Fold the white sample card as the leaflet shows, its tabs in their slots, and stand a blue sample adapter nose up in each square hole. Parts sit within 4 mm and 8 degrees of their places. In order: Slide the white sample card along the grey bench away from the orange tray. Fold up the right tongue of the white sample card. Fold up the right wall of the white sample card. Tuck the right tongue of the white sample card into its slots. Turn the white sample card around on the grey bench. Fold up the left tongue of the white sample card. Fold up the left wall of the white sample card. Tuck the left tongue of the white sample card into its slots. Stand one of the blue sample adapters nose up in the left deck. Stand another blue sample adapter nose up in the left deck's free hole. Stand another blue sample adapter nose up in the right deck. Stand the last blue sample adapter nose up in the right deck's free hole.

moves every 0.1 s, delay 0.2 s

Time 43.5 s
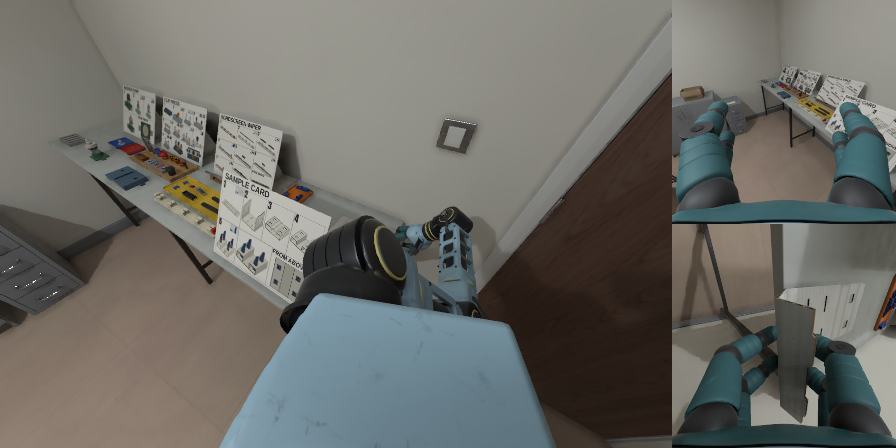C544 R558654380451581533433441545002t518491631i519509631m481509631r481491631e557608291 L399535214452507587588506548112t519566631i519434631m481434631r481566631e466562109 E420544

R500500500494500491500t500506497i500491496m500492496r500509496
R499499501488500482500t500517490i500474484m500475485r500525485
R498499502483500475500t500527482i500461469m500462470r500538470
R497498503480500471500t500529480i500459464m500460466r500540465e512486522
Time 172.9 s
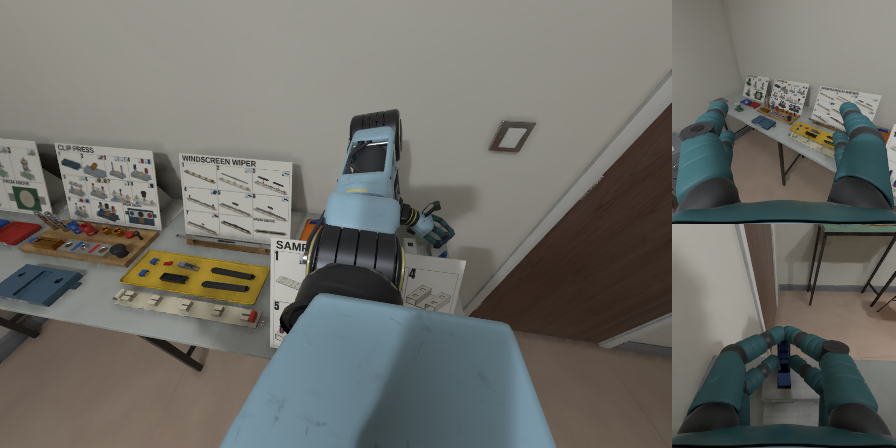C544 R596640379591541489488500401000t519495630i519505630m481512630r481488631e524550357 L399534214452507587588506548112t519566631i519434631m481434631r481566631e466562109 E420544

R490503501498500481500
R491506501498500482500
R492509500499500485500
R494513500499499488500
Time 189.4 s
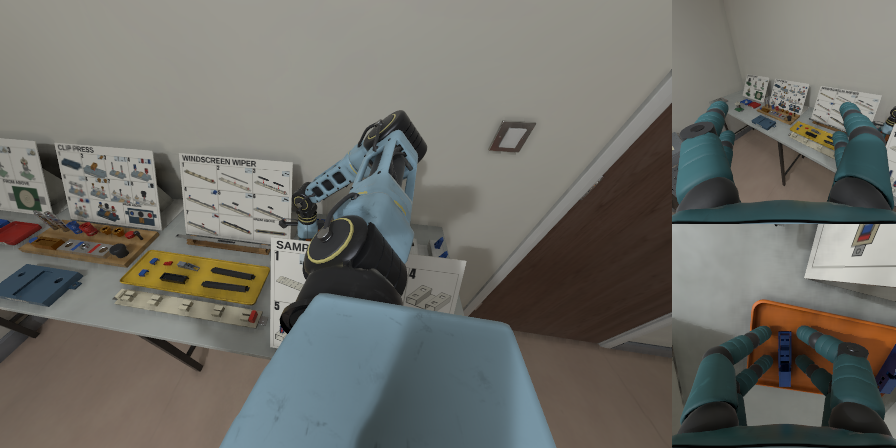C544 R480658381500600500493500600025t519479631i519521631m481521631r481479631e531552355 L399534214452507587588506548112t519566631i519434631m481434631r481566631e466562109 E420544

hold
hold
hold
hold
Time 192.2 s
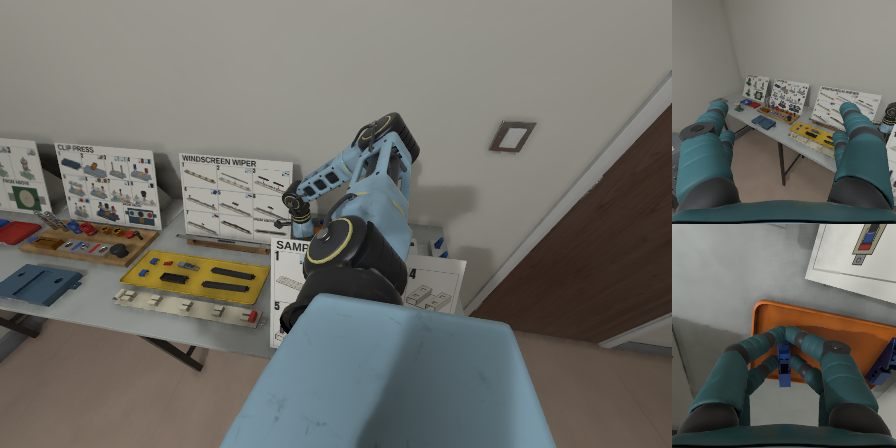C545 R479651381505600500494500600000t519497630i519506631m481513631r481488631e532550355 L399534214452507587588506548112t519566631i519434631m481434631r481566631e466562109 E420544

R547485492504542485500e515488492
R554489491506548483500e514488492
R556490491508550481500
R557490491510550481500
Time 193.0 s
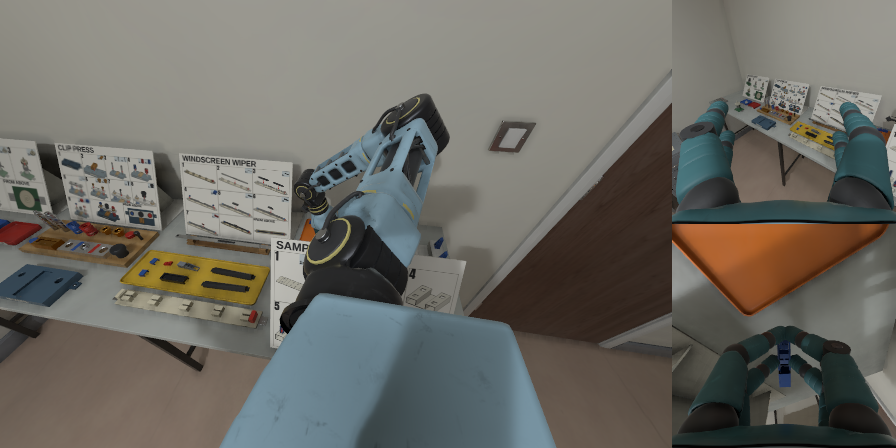C544 R509642377536593497571475566000t519497630i519506631m481513631r481488631e540541350 L399535214452507587588506548112t519566631i519434631m481434631r481566631e466562109 E420544

R554488491522546479500e505490494
R553487491524544479500e503491495
R552487491526543479500e502490495
R552487491529541478500e500491497
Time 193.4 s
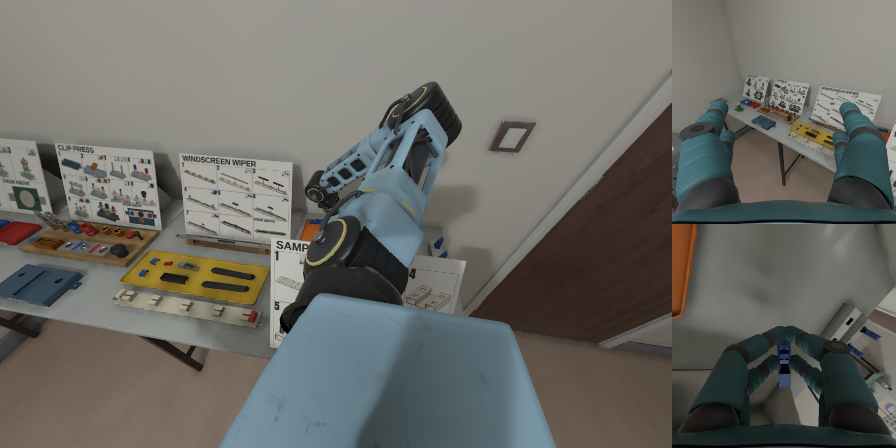C544 R526638374553585495584448517000t519497630i519506631m481513631r481488631e542537347 L399534214452507587588506548112t519566631i519434631m481434631r481566631e466562109 E420544

R550488492531540478500e499492498
R549488492532538478500e498494499
R548488492534536478500e498495499
R547488492536534478500
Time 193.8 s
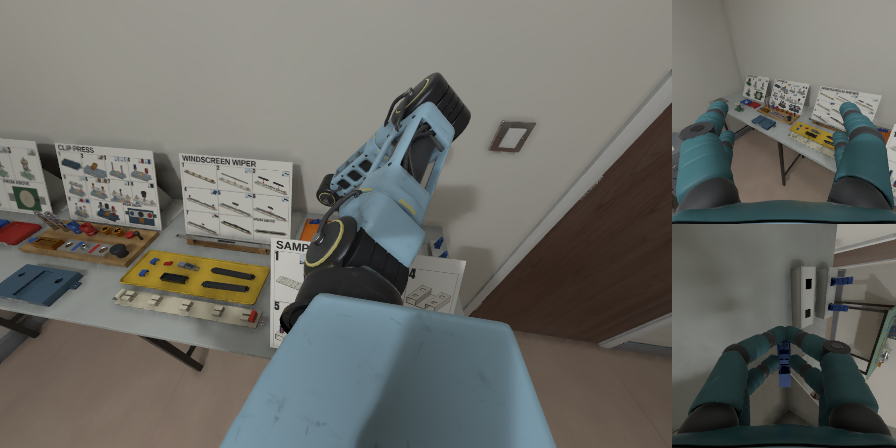C544 R542634372569572493566434464000t519497630i519506631m481513631r481488631e542535346 L399535214452507587588506548112t519566631i519434631m481434631r481566631e466562109 E420544

R545488492537532477500
R544488492539530477500
R542488492540528477500
R541487493542526477500
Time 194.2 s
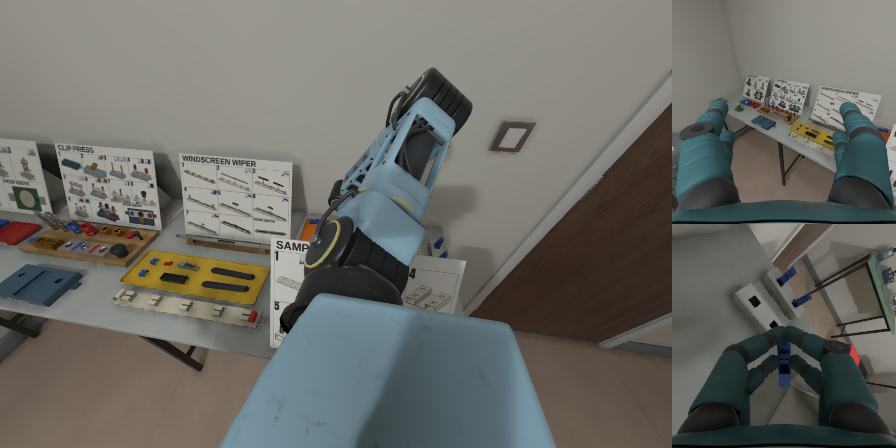C544 R556630370581557491530446422000t519497630i519506631m481513631r481488631e541534347 L399534214452507587588506548112t519566631i519434631m481434631r481566631e466562109 E420544

R540487493543524477500e496505504
R536488493542521478500e497506504
R527491495531515484500
hold
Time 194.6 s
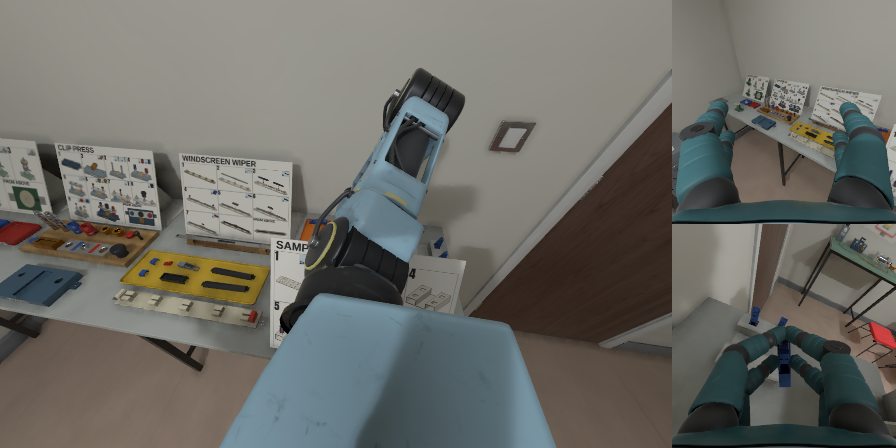C544 R568626368590542490499478402000t519497630i519506631m481513631r481488631e539534348 L399534214452507587588506548112t519566631i519434631m481434631r481566631e466562109 E420544

hold
hold
R500499499501500499500
hold
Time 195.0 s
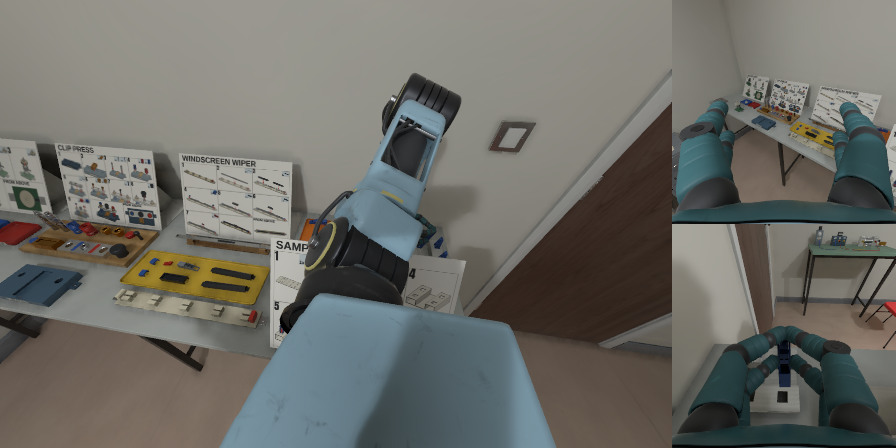C544 R573624367593535489488500401000t519497630i519506631m481513631r481488631e539535348 L399534214452507587588506548112t519566631i519434631m481434631r481566631e466562109 E420544

hold
R501500499
R501502499500500501500
R501514500500502504500
R501527501501503508500
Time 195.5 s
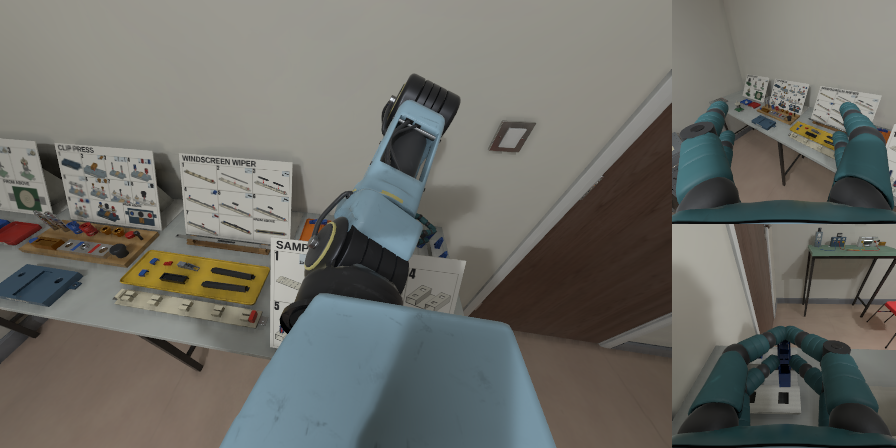C544 R573624367593534489488500401000t519497630i519506631m481513631r481488631e539535348 L399534214452507587588506548112t519566631i519434631m481434631r481566631e466562109 E420544

R502535501501503510500
R503536501502502510500
R502529500
R501521500
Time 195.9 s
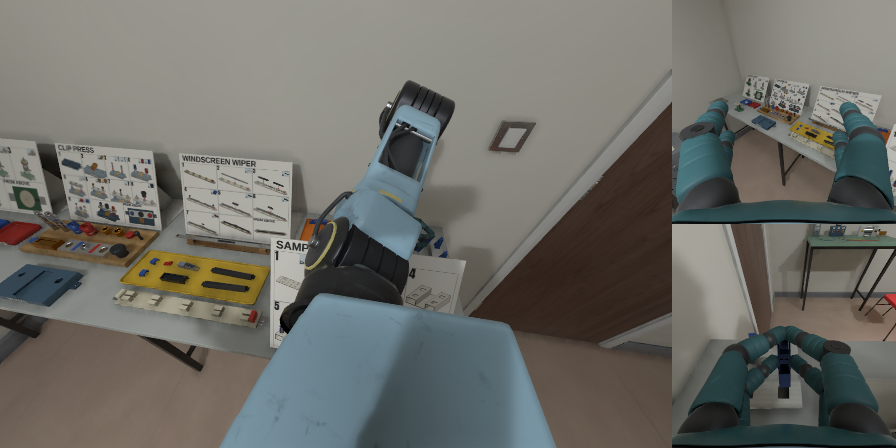C544 R573634367590542487485500401000t519497630i519506631m481513631r481488631e537539350 L399534214452507587588506547112t519566631i519434631m481434631r481566631e466562109 E420544

R500513499
R500508500500500499500
R500505499499500496500
R500503499499500493500
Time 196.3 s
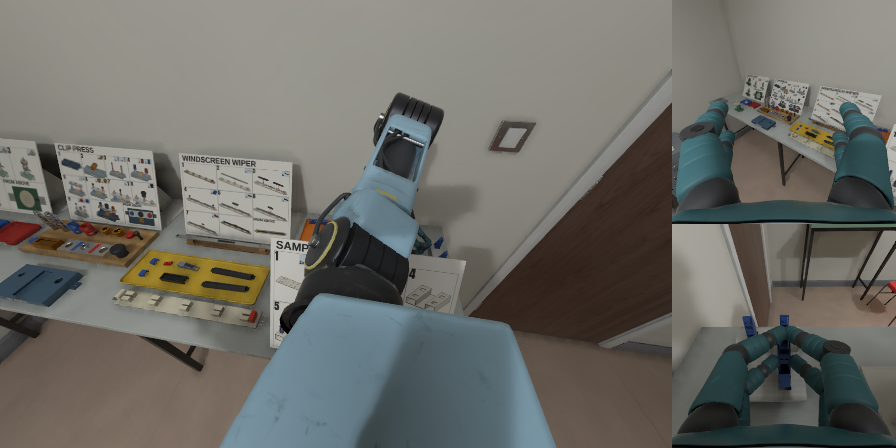C544 R573640367589545487485500401000t519497630i519506631m481513631r481488631e536543352 L399534214452507587588506547112t519566631i519434631m481434631r481566631e466562109 E420544

R498501500498500489500
R495501500498500485500
R492502501497500483500
R491503500497500482500
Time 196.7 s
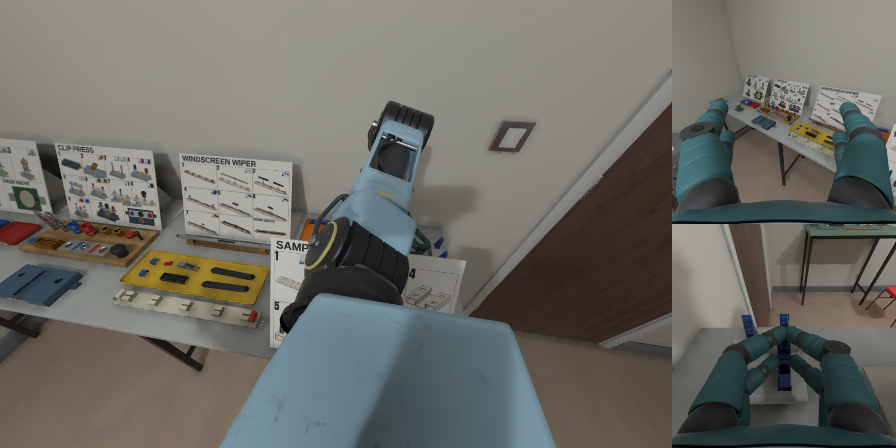C544 R573640367592537486485500401000t519497630i519506631m481513631r481488631e532548354 L399534214452507587588506548112t519566631i519434631m481434631r481566631e466562109 E420544

R491506501497500483500
R492509500498500485500
R494512500499499488500
R495513499499499491500
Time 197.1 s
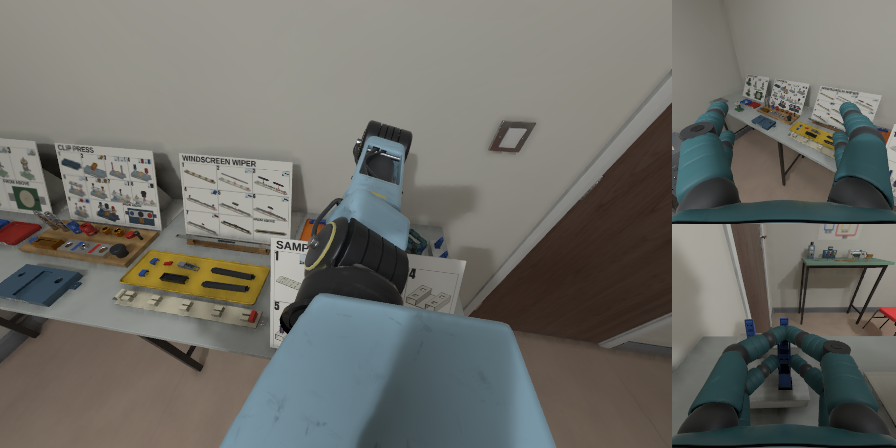C544 R570641368597519485484500401000t519497630i519506631m481513631r481488631e525558357 L399534214452507587588506548112t519566631i519434631m481434631r481566631e466562109 E420544

R497513500499499494500
R498512500499500496500
R499509499500500497500
R500507499
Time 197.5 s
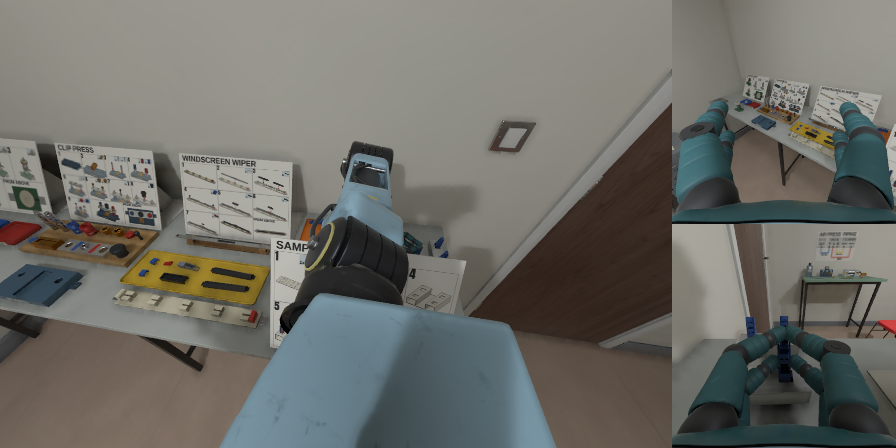C544 R569645368598509485485500401000t519497630i519506631m481513631r481488631e520567357 L399534214452507587588506548112t519566631i519434631m481434631r481566631e466562109 E420544

hold
hold
hold
hold
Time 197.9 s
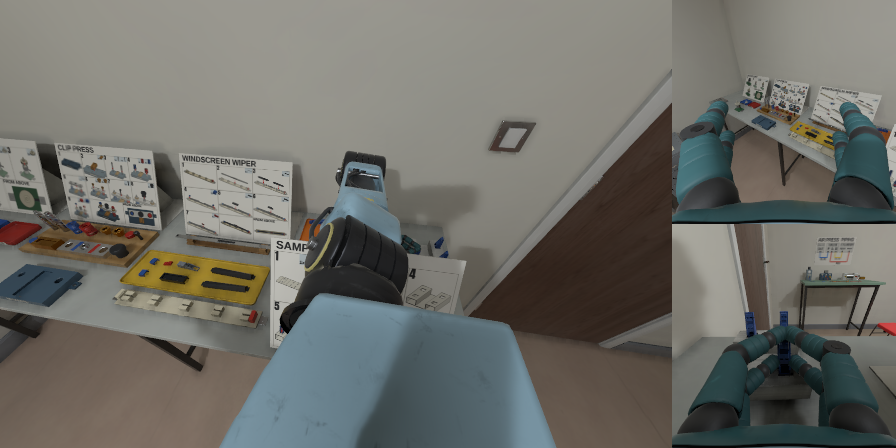C544 R569647368599507485485500401000t519497630i519506631m481513631r481488631e519569357 L399534214452507587588506548112t519566631i519434631m481434631r481566631e466562109 E420544

Rt500516491i500474484m500472485r500527485
Rt500503496i500489493m500486493r500514493
Rt500488500i500507499m500502499r500498499
Rt500483501i500514501m500508501r500492501
Rm500509501r500491501
Rr500492500
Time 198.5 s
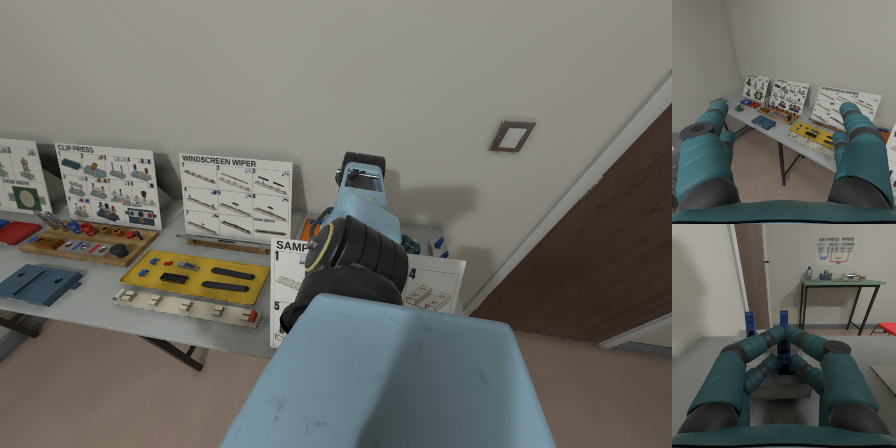C544 R569647368599507485485500401006t519488630i519510630m481515631r481485630e519569357 L399534214452507587588506548112t519566631i519434631m481434631r481566631e466562109 E420544

Ri500505500m500503500r500496500
Rr500499500
R496498500500500501500
R488494502500500503500i500501500r500501500
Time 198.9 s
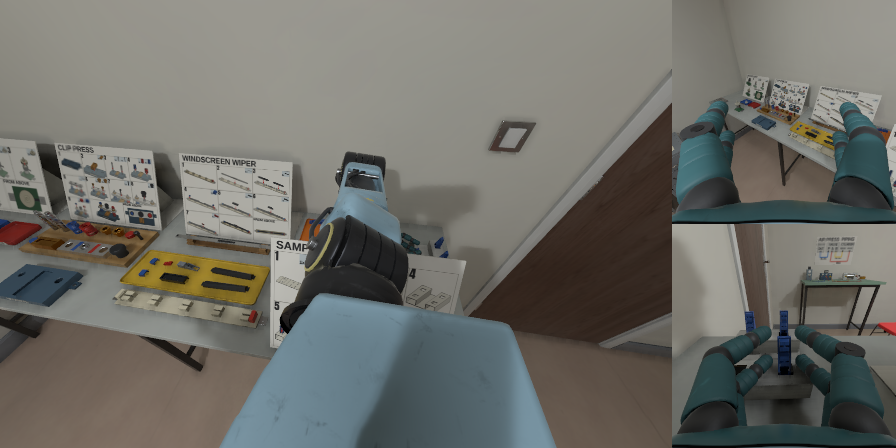C544 R569647368599507485485500401024t519479631i519520631m481521631r481478631e519569357 L399534214452507587588506548112t519566631i519434631m481434631r481566631e466562109 E420544

R484485502501500507500
R485472502502500512500
R494458500503500517500e545439491
R504448498503500522500e557425479
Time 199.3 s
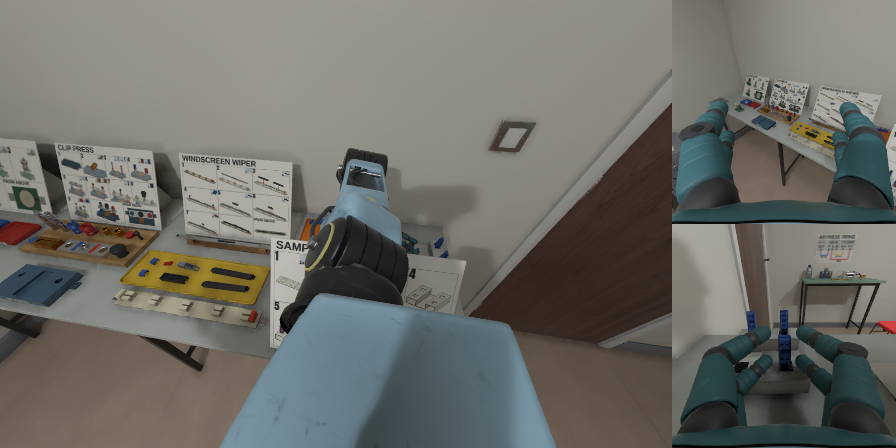C545 R565644369598513485485500401025t519479631i519521631m481521631r481479631e522563357 L399534214452507587588506548112t519566631i519434631m481434631r481566631e466562109 E420544

R506457500496497526500
R498479507482491529500
R486501516470483530500
R477515522463477531500
